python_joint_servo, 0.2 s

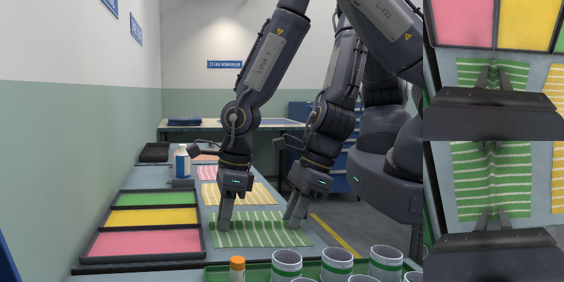R joints -66 70 -7 95 -45 24 85, 333 211 16, 33 11 -94, 30 -95 0, 25. L joints -9 46 -22 108 -19 18 29, 472 252 14, 15 5 -99, 30 -95 0, 25. Torso joints 530. Base. Camera 354 868 291, 23 -96 -16, -97 -23 0
right.servo_j([-1.145, 1.226, -0.122, 1.661, -0.784, 0.420, 1.481])
right.gripper.move(0.025)
left.servo_j([-0.158, 0.803, -0.386, 1.879, -0.336, 0.322, 0.499])
left.gripper.move(0.025)
torso.move(0.530)
base.move(0.000, 0.000, 0.000)

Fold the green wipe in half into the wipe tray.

right.servo_j([-1.143, 1.233, -0.123, 1.658, -0.784, 0.412, 1.482])
right.gripper.move(0.019)
left.servo_j([-0.153, 0.812, -0.382, 1.878, -0.334, 0.314, 0.498])
left.gripper.move(0.021)
